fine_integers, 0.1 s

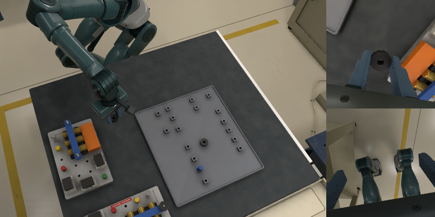R 416 -29 228, 0 0 -100, 0 -100 0, 110. L 300 568 110, -1 1 -100, 100 7 0, 29. Base. Camera 516 1039 1034, -35 -37 -86, -77 63 4
41569,-2893,22840,31411,-5,0,11000,30016,56778,11005,-21347,-22860,-108,2858,0,0,0

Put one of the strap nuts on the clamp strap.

41564,-2888,22844,31417,-4,0,11000,32992,54138,11205,-21317,-22935,-95,0,2,-1,-4
